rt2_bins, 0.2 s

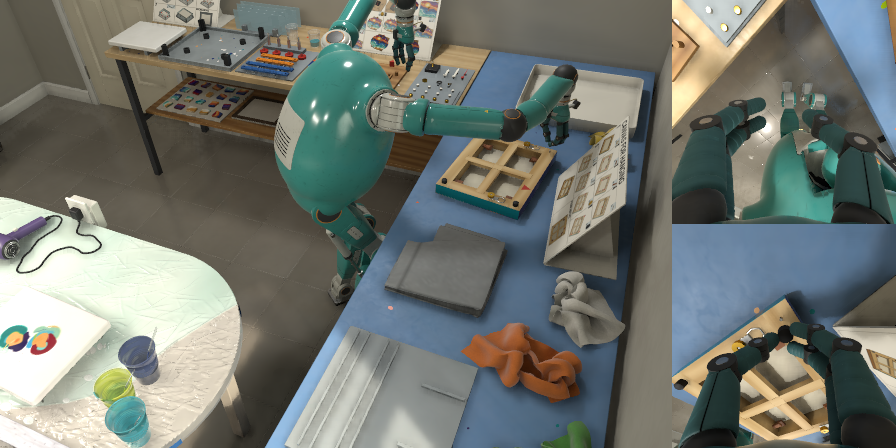R 613 -312 892, 0 0 -100, 6 -100 0, 9, tips 0 -14 145, 12 14 147, -12 10 145. L 293 137 1052, 0 1 -100, -1 -100 -1, 40, tips 0 29 146, 12 -28 147, -12 -28 147. Base. Camera -604 -1572 2027, 24 70 -67, 92 -38 -7

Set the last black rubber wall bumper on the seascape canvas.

0 129 129 125 126 127 130 255 128 128 128 128 128 128 128 128 128 128 128 128 128 128 128 173 128 128 128 128 128 128 128 128 128 128 128 128
